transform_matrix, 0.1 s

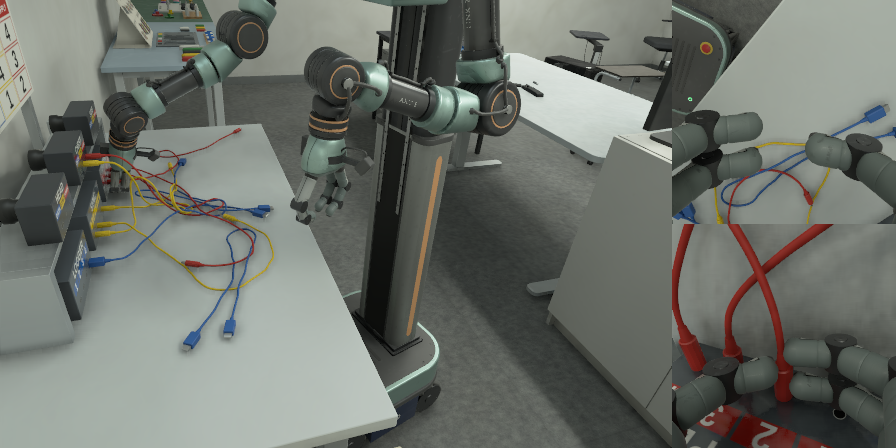R 564 -325 18, 13 -45 -88, 26 88 -41, 4, tips 0 -12 129, 12 8 130, -12 10 131. L 352 273 171, 8 -1 -100, 92 39 7, 24, tips 0 21 129, 12 -20 131, -12 -20 130. Base. Camera 715 838 580, -49 -69 -53, -83 56 5
right matrix: -0.956 0.260 0.133 0.564 0.175 0.876 -0.450 -0.325 -0.233 -0.407 -0.883 0.018; gripper: 0.004; thumb: 0.000 -0.012 0.129; index: 0.012 0.008 0.130; middle: -0.012 0.010 0.131
left matrix: -0.392 0.916 0.084 0.352 0.919 0.394 -0.011 0.273 -0.043 0.073 -0.996 0.171; gripper: 0.024; thumb: 0.000 0.021 0.129; index: 0.012 -0.020 0.131; middle: -0.012 -0.020 0.130
base: 0.000 0.000 0.000

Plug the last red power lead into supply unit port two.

right matrix: -0.957 0.260 0.133 0.565 0.175 0.876 -0.450 -0.325 -0.233 -0.407 -0.883 0.018; gripper: 0.000; thumb: 0.000 0.005 0.117; index: 0.012 -0.006 0.121; middle: -0.012 -0.007 0.120
